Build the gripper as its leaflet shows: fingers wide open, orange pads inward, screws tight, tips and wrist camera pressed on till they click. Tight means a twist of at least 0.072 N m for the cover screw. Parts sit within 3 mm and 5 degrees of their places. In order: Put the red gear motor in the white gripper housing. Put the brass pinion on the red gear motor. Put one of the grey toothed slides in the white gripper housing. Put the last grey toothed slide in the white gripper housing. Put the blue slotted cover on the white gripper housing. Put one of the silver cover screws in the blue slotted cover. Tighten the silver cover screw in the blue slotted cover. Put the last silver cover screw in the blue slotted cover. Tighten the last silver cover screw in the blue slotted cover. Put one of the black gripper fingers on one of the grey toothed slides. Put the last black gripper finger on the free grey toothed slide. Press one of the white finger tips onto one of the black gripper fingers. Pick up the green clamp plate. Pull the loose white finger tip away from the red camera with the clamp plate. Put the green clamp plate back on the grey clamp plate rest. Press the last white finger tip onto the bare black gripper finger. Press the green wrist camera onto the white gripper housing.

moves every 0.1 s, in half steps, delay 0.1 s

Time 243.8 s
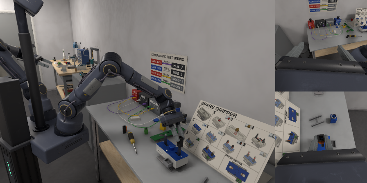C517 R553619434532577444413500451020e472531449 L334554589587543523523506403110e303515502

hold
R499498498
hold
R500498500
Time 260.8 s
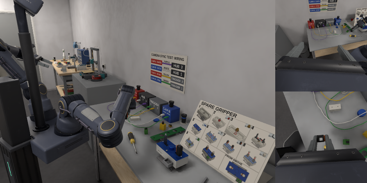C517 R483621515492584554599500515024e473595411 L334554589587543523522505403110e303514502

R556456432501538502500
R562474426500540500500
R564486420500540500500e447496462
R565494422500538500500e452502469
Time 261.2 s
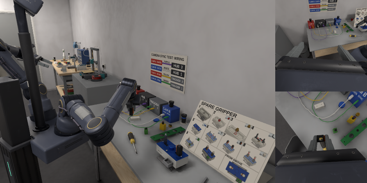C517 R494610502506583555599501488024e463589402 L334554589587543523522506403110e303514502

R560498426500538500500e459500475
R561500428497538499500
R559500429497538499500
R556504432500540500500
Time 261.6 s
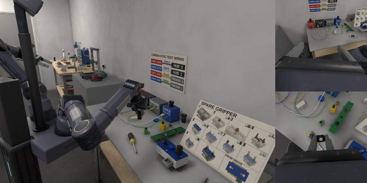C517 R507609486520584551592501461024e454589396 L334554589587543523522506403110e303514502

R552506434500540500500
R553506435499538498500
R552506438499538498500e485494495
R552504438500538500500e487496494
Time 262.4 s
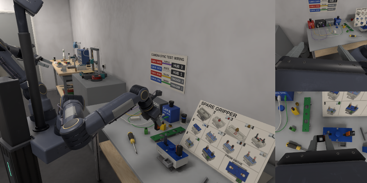C517 R530611459544584533558501419024e446585393 L334554589587543523522506403110e303514502

R513512484500512500500
R506510493
hold
hold
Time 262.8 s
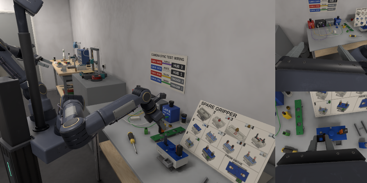C517 R534613454547584528549501413024e446585393 L334554589587543523522506403110e303514502

hold
hold
R512500508499500498500
R525502516
R531504520
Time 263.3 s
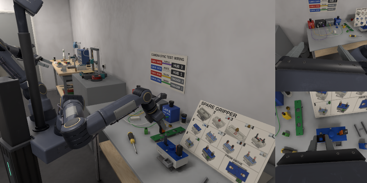C517 R535613455547584528550501413024e447585393 L334554589587543523523506403110e303514502

R529508519
R518508513
R506508504
hold
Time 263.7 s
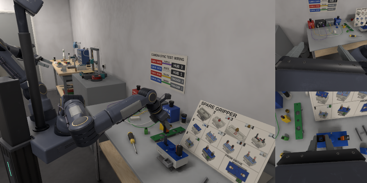C517 R541615458547584528549501413024e452585396 L334554589587543523522506403110e303514502

hold
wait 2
R498500501
R500502500
R501504502
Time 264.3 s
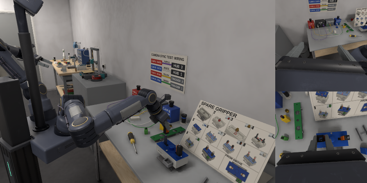C517 R540616458548584528549500413024e452585396 L334554589587543523523506403110e303514502

R499506503
R499508503
R498508501
R498508501
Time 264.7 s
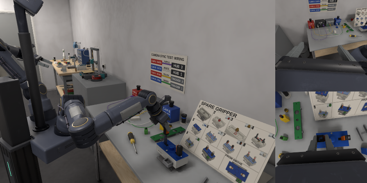C517 R541617458548584528549500413024e452586396 L334554589587543523523506403110e303514502

R498510501
R498512501
R498512501
R498510501
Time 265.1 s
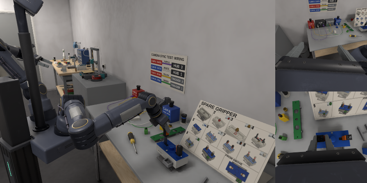C517 R540620458548584528550501413024e452587395 L334554589587543523523506403110e303514502

R499508503
R501508502
R501510502
R498510501
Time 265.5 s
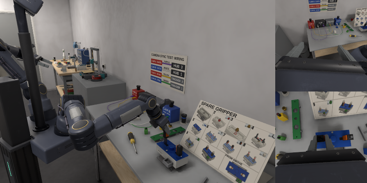C517 R541622458548584528549501413024e452588395 L334554589587543523523506403110e303514502

R498510501
R498512501
R499512503e500516500
R499510503
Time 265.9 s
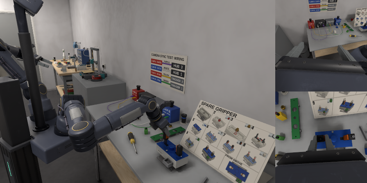C517 R540625458548584528549500413024e452589395 L334554589587543523523506403110e303514502

R499508503
R498508501
R498510501
R500510500
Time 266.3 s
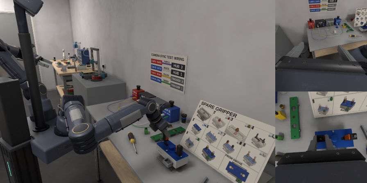C517 R540627458548584528549501413024e452592395 L334554589587543523523506403110e303515502

R500510500
R499512503
R499510503
R499510503
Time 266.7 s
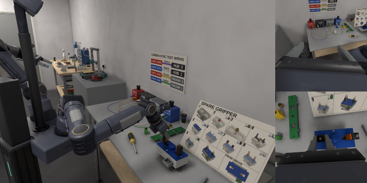C517 R540629458548584528549500413024e451593395 L334554589587543523523506403110e303515502

R498510501
R498510501
R500510500
hold
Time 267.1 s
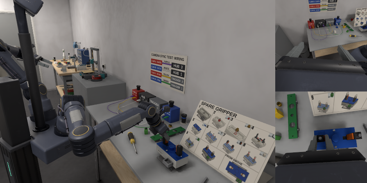C517 R540632458548583528550501413024e451594395 L334554589587543523523506403110e303515502

R498498501
hold
R501498502
hold
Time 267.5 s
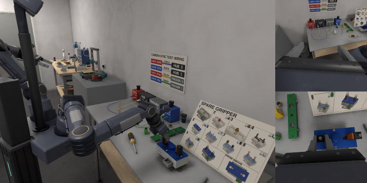C517 R540632458548584528549501413024e451594395 L334554589587543523523506403110e303515502

hold
hold
R498500501500500500515
R498500501500500500513
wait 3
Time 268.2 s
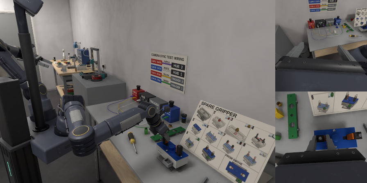C517 R540632458548584528549501413036e451594395 L334554589587543523523506403110e303515502

hold
hold
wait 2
R501476502
R502454506499500498529
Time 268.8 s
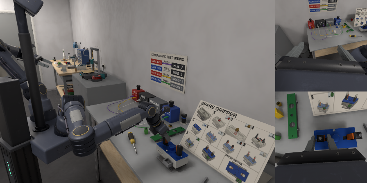C517 R540632458547584528549501413037e451594395 L334554589587543523523506403110e303515502

R510436520501502497500
R521430539501506497500
R540446566503510497500e560468535
R553468585502514495500e579482552
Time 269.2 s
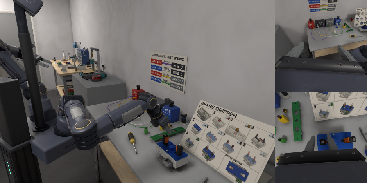C517 R543620462549583527548500412045e455587397 L334554589587543523523506403110e303515502

R558484593502514495500
R559486595502512495500
R558490593502512495500
R558488592502512493500e569490577
